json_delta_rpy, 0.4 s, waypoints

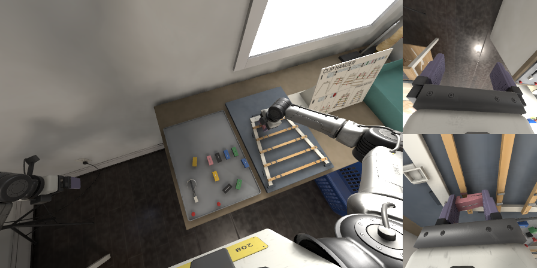R 434 -455 54, 0 0 -100, -100 -2 0, 47. L 386 471 211, 0 0 -100, 0 -100 0, 94. Base. Head -18 69. Camera 213 -17 800, 35 -11 -93, -31 -95 0

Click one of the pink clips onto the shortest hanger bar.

{"right": {"position": {"x": -1.2, "y": 1.9, "z": -3.2}, "grip": 0.40}, "base": {"forward": 0.0, "left": -0.1, "turn_left": 0.0}}
